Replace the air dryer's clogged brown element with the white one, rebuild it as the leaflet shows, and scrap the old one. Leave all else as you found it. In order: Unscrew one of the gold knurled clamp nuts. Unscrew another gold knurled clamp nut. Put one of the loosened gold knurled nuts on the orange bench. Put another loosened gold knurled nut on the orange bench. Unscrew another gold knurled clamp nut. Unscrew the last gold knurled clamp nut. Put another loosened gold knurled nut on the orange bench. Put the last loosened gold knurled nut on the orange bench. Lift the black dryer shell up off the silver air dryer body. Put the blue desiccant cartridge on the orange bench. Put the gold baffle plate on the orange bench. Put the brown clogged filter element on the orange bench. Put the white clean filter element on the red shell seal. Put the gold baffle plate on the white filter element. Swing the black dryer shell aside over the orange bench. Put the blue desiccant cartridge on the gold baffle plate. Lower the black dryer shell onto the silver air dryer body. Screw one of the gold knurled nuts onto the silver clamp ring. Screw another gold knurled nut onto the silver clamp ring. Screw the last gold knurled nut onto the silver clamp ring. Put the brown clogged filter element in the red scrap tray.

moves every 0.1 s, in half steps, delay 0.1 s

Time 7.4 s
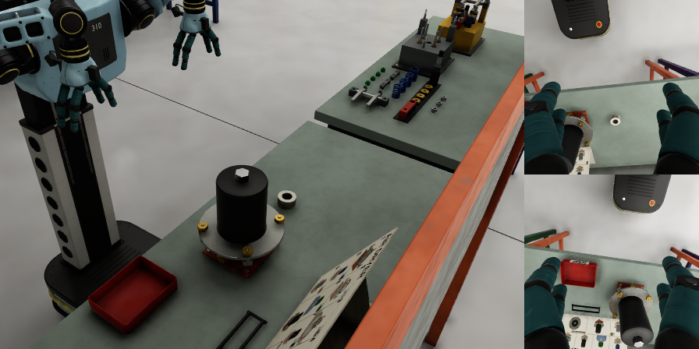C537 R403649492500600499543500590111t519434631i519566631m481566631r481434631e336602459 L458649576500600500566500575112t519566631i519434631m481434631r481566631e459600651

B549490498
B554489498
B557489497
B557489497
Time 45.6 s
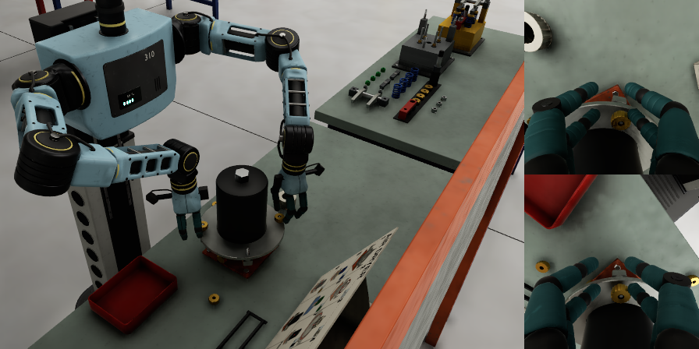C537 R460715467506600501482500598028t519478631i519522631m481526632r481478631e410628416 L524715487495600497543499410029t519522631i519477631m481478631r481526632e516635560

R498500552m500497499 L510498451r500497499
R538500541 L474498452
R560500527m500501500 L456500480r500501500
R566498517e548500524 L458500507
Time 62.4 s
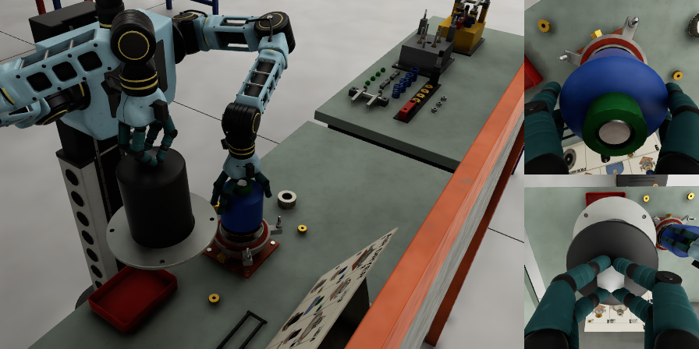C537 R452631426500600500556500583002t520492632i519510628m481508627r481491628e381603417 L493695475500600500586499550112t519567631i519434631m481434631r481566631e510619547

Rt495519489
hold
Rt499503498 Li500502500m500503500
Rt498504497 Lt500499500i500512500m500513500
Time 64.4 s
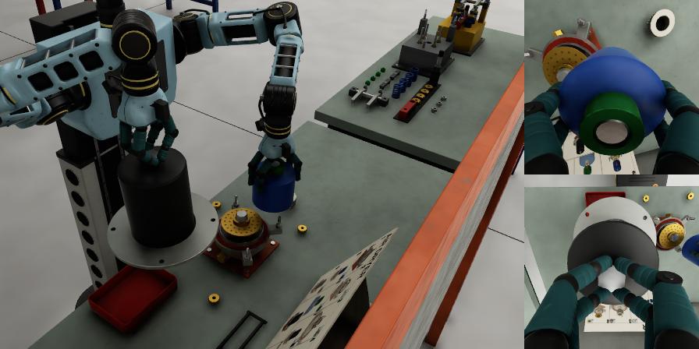C537 R453631426500600500556500583001t520493632i519511628m481509627r481491627e381603417 L516689488500600500586500550098t521557632i519443632m481447632r481556633e515617563

Rt498503495 L608552571
Rt497504494 L604564570t497448496i501579475m501575474r501425481
Rt496509492 L602572566
Rt495513492i500484490 L602576566
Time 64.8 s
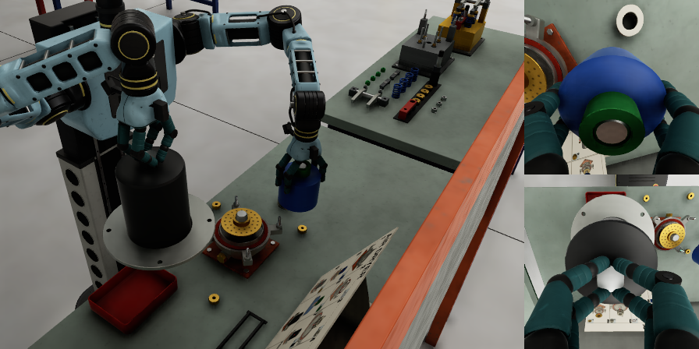C537 R452631425500600500556500583003t520490630i519509627m481508627r481491628e381603417 L533698498500600500586500550098t521557632i519443632m481447632r481556633e518623571

Rt495517492i500484491 L600580566i501579475m501575474r501425481
L591580561i501579475m501575474r501425481
L581580553i501579475m501576474r502425481
L559566537500498498500i501579475m501576474r502425482
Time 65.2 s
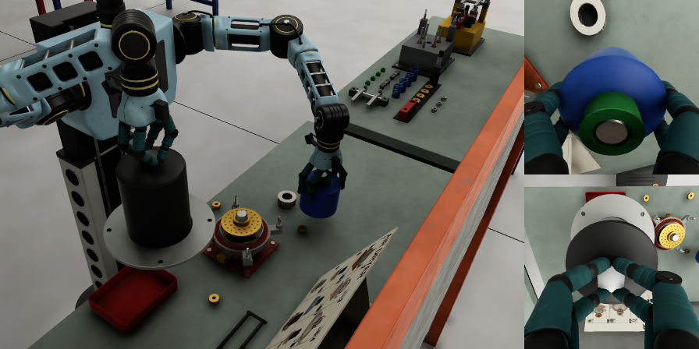C537 R453631426500600500556500583002t519491630i519510628m481508627r481491627e381603417 L549712508499600500586501550098t520557632i519443632m481446632r481556633e519630575

L534550521i501579475m501576474r502425482
L513536509i502579475m501576474r502425482
L500526504i502579475m502576474r502426482e498512480
L496518502i502579475m502576474r502426482
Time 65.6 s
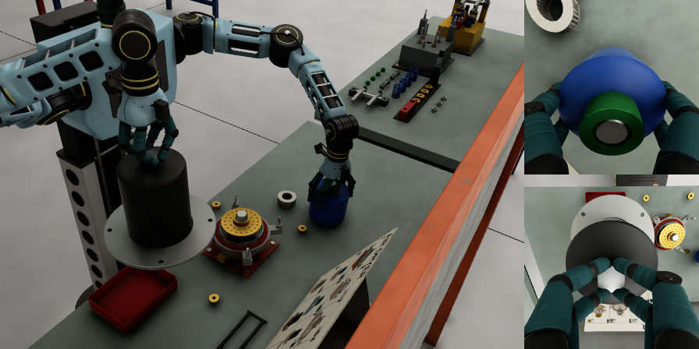C537 R453631426500600500556500583002t519491630i519510628m481508627r481491627e381603417 L555722511499600500586500551098t520557632i519443632m481446632r481556633e518637573

Li502580475m502576474r502426482
Li502580475m502576474r502426482
Li502580475m502576474r502426482
Li502580475m502576474r502426482
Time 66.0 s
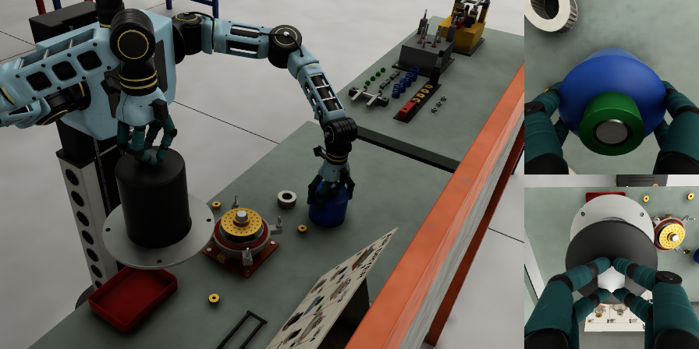C537 R452631426500600500556500583002t519491630i519510628m481508627r481491627e381603417 L555723511500600499586500551098t520557632i519443632m481446632r481556633e518637572

Li502580475m502576474r502426482
L496506502t498453498i502574481m502570480r502432487
L496504502t498479503i501536501m501535500r501468502
L496502502t500501500i500499500m500499500r500501500
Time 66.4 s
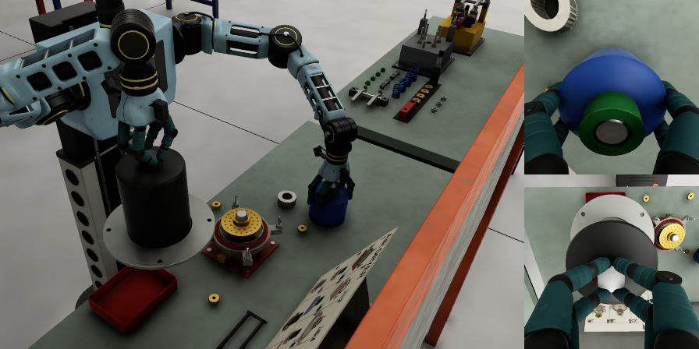C537 R452631426500600500556500583002t519491630i519510628m481508627r481491627e381604417 L555724511500600499586500551098t521558632i519443632m481446632r481556633e518637572

L498498502t500502500i500497500m500497500r500502500
L496494502t500503501i500496501m500496501r500502501
L496472502t499504500i500494500m500491500r500503500
L494442500t498504500i500495500m500490499r500504499
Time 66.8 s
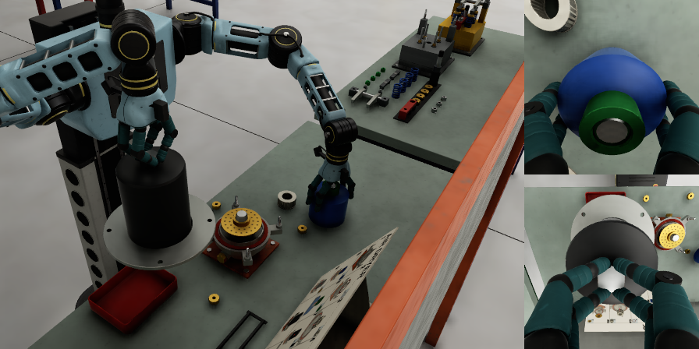C537 R452631426500600500556500583002t519491630i519510628m481508627r481491627e381604417 L555723511500600500586500551109t521563631i519438631m481441632r481561633e518637572

L477414490t498503500i500496500m500492499r500505499
L452402474i500499500m500497500r500504499
L420416458t499500500
L397442446m500501500
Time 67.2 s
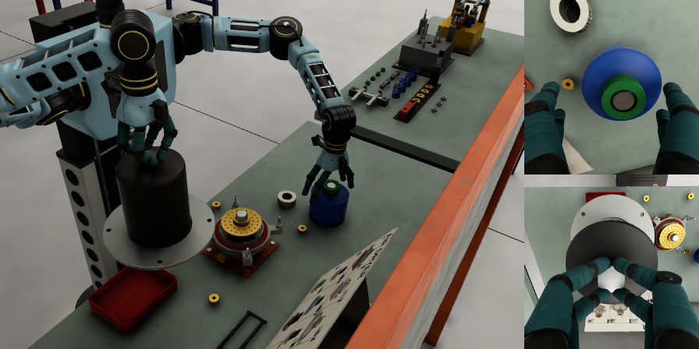C537 R452631426500600500556500583002t519491630i519510628m481508627r481491627e381604417 L551711508501600500586500551112t519567631i519433631m481433631r481566632e519632574

L385464439
L376476436
L374480436
L372482438
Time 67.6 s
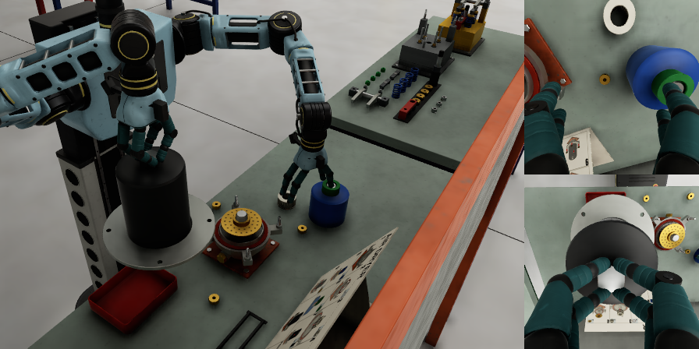C537 R452631425500600500556500583002t519491630i519510628m481508627r481491627e381604417 L534705498501600500586499551112t518566631i519434631m481434631r481566632e518627571

L372482438e487480439
L372480438e482480429
L374482438e480488425
L374488436e475496422
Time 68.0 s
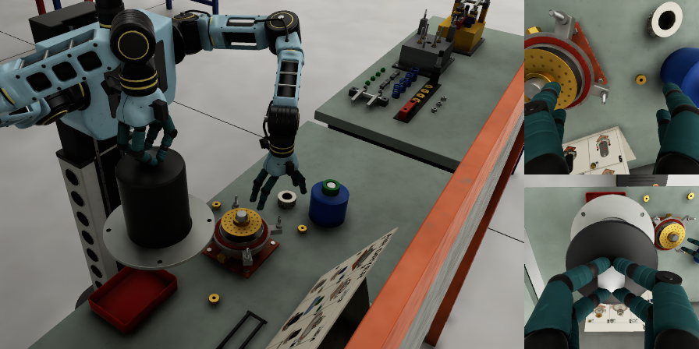C537 R452631426500600500556500583002t519491630i519510628m481508627r481491627e381603417 L514702488501600500586499551112t518566631i519434631m481434631r481566632e516624562

L381496442
L393504449
L423504466
L454502482
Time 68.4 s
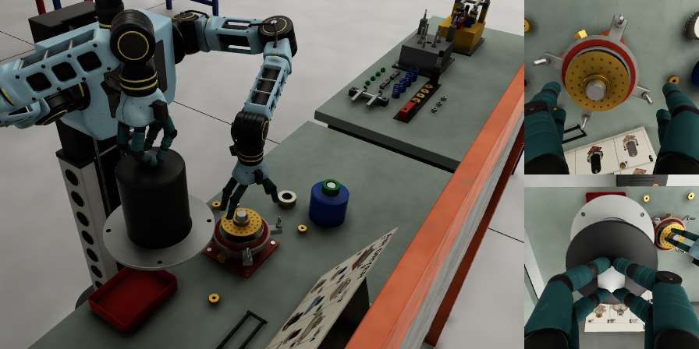C537 R452631425500600500556500583002t519491630i519510628m481508627r481491627e381603417 L496702478501600501586499551112t518566631i519434631m481434631r481566632e512623551

hold
hold
hold
hold
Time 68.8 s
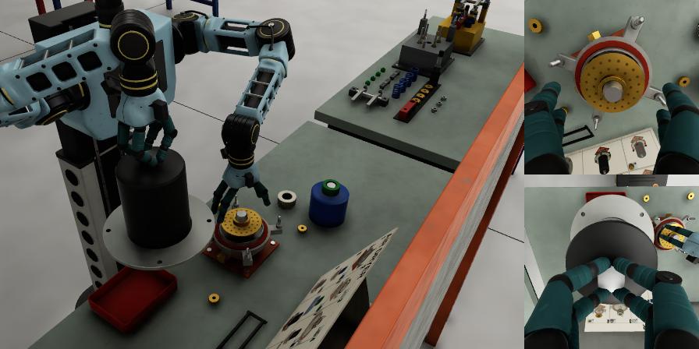C537 R452631426500600500556500583002t519491630i519510628m481508627r481491627e382603417 L492702476500600500586500551112t518566631i519434631m481434631r481566632e511623547

hold
hold
L499498506
L501498508
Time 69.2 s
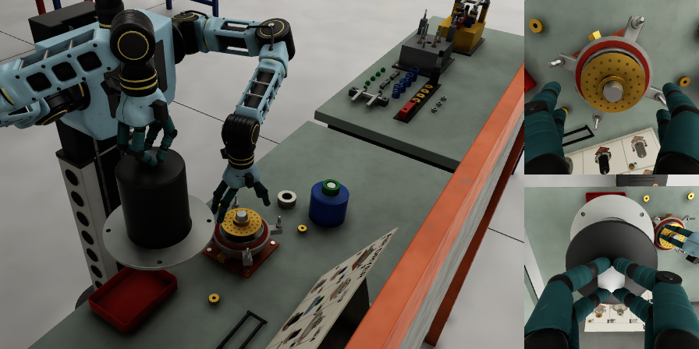C537 R452631425500600500556500583002t519491630i519510628m481508627r481491627e381603417 L492702476500600500586500551112t518566631i519434631m481434631r481566632e511623547

L501498510
hold
hold
hold
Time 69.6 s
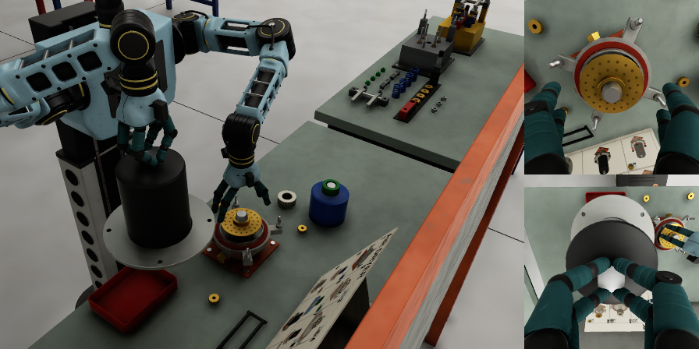C537 R452631426500600500556500583002t519491630i519510628m481508627r481491627e381603417 L493702476500600500586500551112t518566631i519434631m481434631r481566632e511623547

hold
L500506502t500488500i500512500m500512500r500488500
L500514502
L500520502t500489499i500511499m500511499r500490499
L500520504t500490499i500510499m500510499r500491499
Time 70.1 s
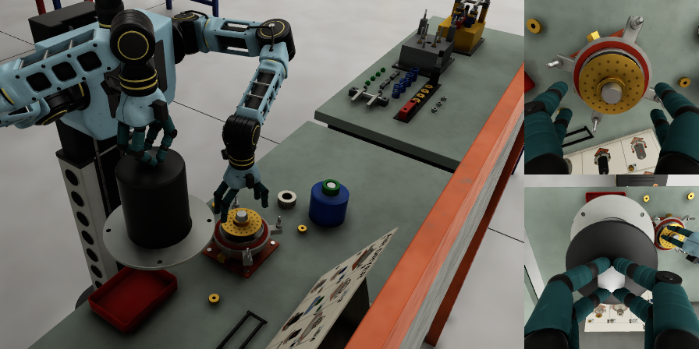C537 R452631425500600500556500583002t519491630i519510628m481508627r481491627e381603417 L493704476500600500586500551095t518555632i519444632m481443632r481556632e511624547

L500520506t500489500i500511500m500511500r500490500
L500522506t500488500i500512500m500512500r500489500
L500524504500502500500t500488500i500512500m500512500r500489500
L500526504t500488500i500512500m500512500r500489500
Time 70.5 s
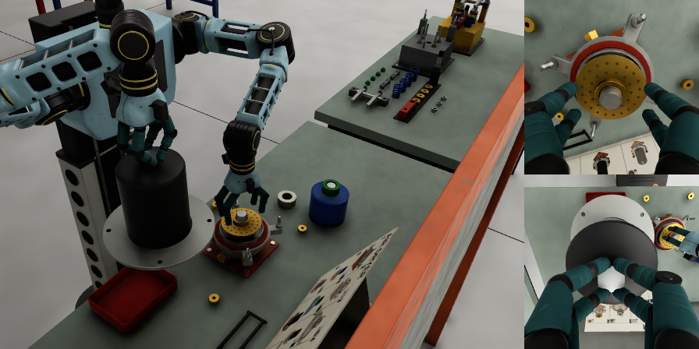C537 R452631425500600500556500583002t519491630i519510628m481508627r481491627e381603417 L493707476500600500586500551071t518543631i519456631m481455631r481546632e511626547

L500526504t500489500i500512500m500512500r500489500
L498526504t500495500i500510500m500510500r500489500
L498518504t500496500i500505500m500505500r500495500
Li500504500m500504500r500495500
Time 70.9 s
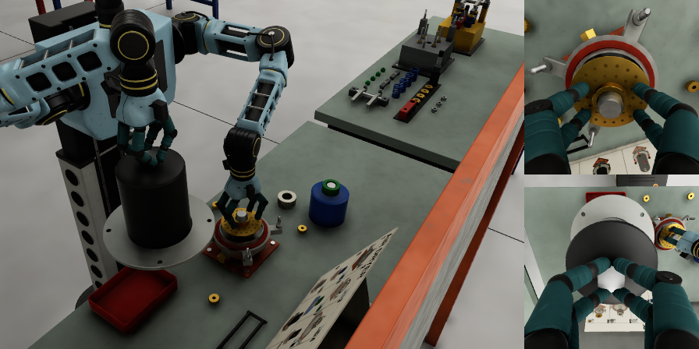C537 R452631425500600500556500583002t519491630i519510628m481508627r481491627e381603417 L493712476500600501586500550047t518532631i519468631m481468631r481534632e511628546

Lt500495499i500505499m500505499r500495499
Lt500489497i500517496m500517496r500484496
Lt501500500i500501500m500501500r500497500
L498500504t500503501i500497501
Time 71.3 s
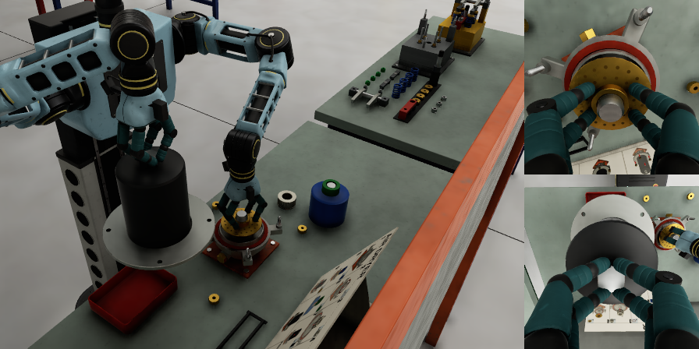C537 R452631426500600500556500583002t519491630i519510628m481508627r481491627e381603417 L493712476500600501586500550031t518524630i519477630m481476630r481525630e511629545

Li500492502m500492502
Lt500493501i500506501m500506501r500494501
Lt500488500i500511500m500511500r500489500
Lt500488500m500512500
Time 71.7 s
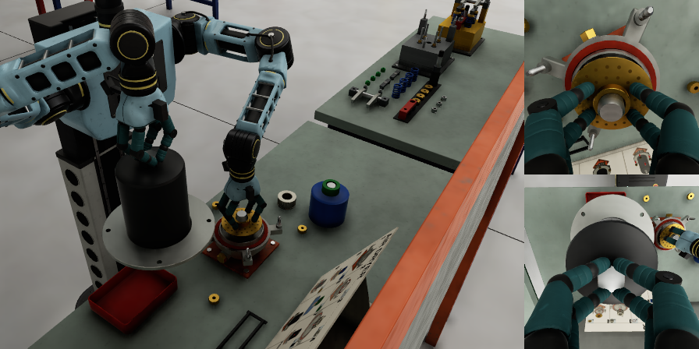C537 R452631426500600500556500583002t519491630i519510628m481508627r481491627e381603417 L493712476500600500586500550034t519525631i519475631m481474631r481525631e511629546

Lt500495498i500509497m500509497r500491497
Lt500489494i500520491m500520491r500479491
Lt500481490i500531483m500532483r500468483
Lt500481491m500532484r500467483
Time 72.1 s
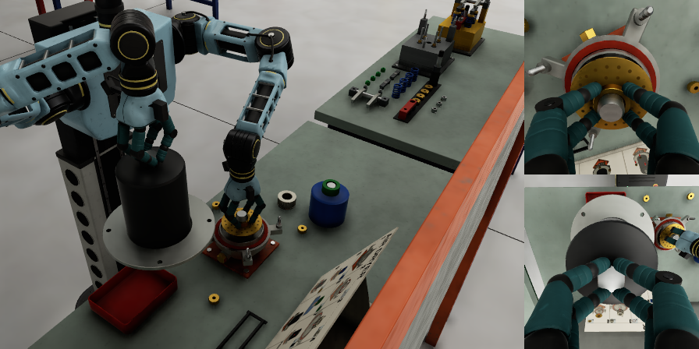C537 R452631425500600500556500583002t519491630i519510628m481508627r481491627e381603417 L493712476500600500586500550020t519518630i519482630m481480630r481520630e511629546

L498496504m500530484r500469484
L500484506m500530485
L501456508
L505428518t499483493
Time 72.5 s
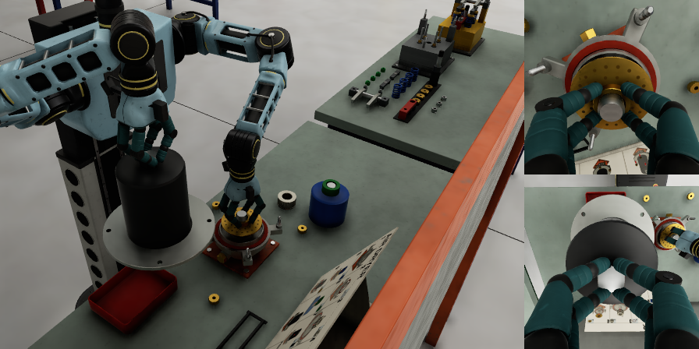C537 R452631425500600500556500583002t519491630i519510628m481508627r481491627e381603417 L493712476500600500587500550019t520517629i519482630m481481630r481519630e511629546

L516420549
L529432586
L540466619
L545498631
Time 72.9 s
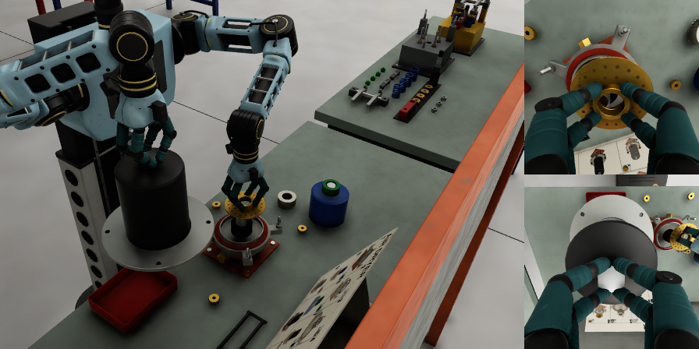C537 R452631425500600500556500583002t519491630i519510628m481509627r481491627e381603417 L496701483500600500586500550018t520517629i519482630m481481630r481518630e513623553

L543528633e521500611
L541544631
L541552629
L541556631
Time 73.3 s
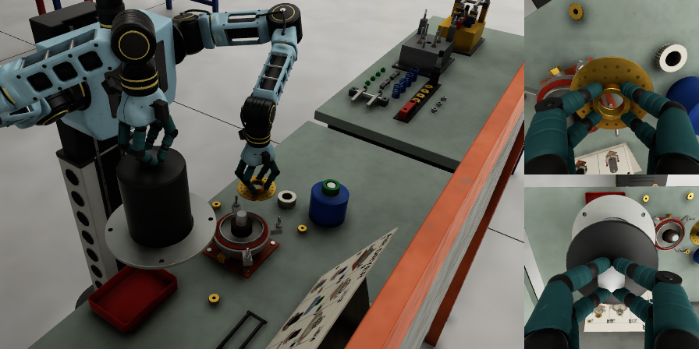C537 R452631426500600500556500583002t519491630i519510628m481509627r481491627e381604417 L503705503500600500586500550018t520517629i519482630m481481630r481518630e518622571

L539558631
L537562633
L539562631e477544614
L539560629t498485493i501530484m501530484r501470484e468552619
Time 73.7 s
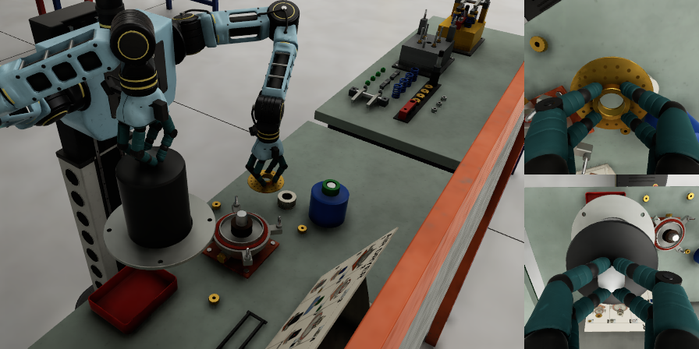C537 R452631426500600500556500583002t519491630i519510628m481509627r481491627e381604417 L510715523500600500587500550018t520517629i519482630m481481630r481518630e517626590

L541558629e455550614
L541556627e449548607
L540558615
L534560598502498498500
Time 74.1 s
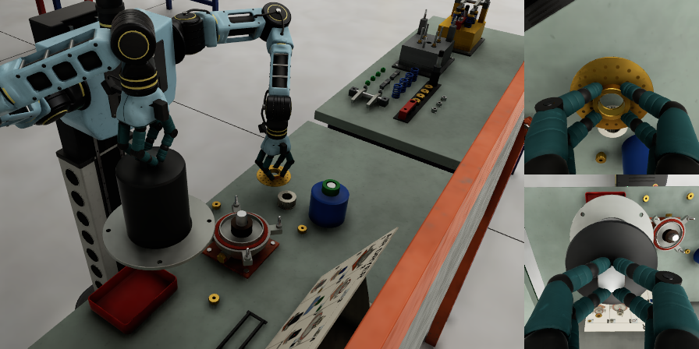C537 R452631426500600500556500583002t519491630i519510628m481509627r481491627e381603417 L516725543499600500587501550018t519517629i519482630m481481630r481518630e511634609

L524556566
L513548537
L503538516
L500532506
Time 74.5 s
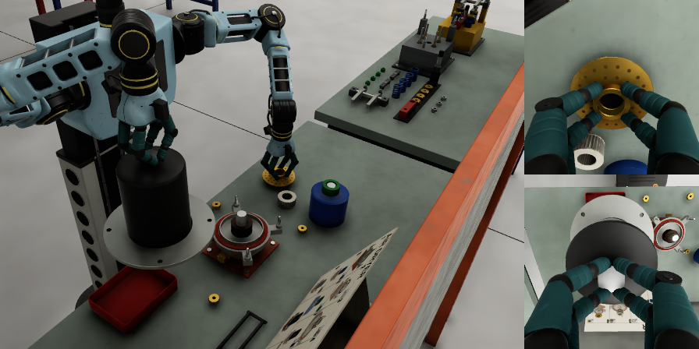C537 R452631426500600500556500583002t519491630i519510628m481509627r481491627e382603417 L520734553500600501586500551018t519517629i519482630m481481630r481518630e506637616

L496520504
hold
hold
hold
